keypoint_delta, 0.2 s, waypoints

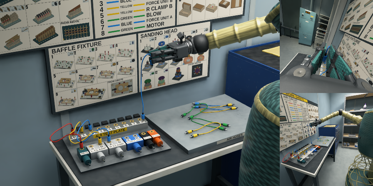R 49 561 1637, -90 10 -41, -42 0 91, 12. Base. Camera 931, -1 41 91, 100 2 0

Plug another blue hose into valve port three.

R492505496495497512505497489 B500500500
